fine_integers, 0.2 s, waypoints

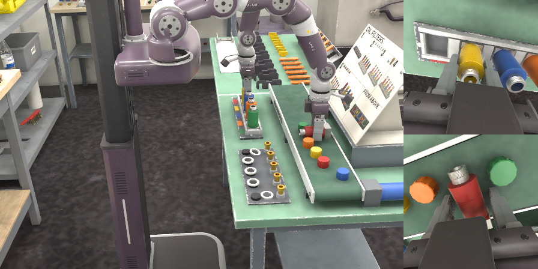R 524 -154 935, -2 0 -100, 14 99 0, 60. L 336 194 941, 1 0 -100, -1 -100 0, 40. Base. Camera 118 -1517 1683, 2 88 -47, 100 -4 -4
52435,-15434,93498,-2246,-31179,-16,6009,33578,19432,94117,31395,-178,111,3970,0,0,0

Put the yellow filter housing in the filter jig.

52446,-15421,93496,-2252,-31254,-34,2009,33579,19435,93940,31399,-169,103,5670,-12,-10,1
